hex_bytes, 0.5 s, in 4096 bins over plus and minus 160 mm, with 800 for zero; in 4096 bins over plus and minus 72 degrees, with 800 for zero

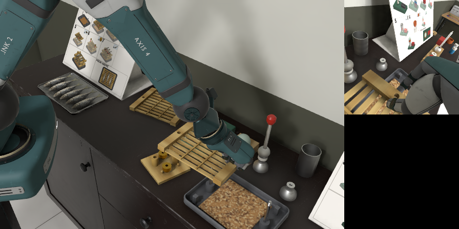R 158 606 611, 5 93 37, 86 14 -48, 8, tips 19 31 124, 15 61 125, 7 45 63. Base. Camera 1597, 0 60 80, 100 -1 0

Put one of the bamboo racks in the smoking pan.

6FEB1C74D7C881F893FFF800800800800800800800800800800800800
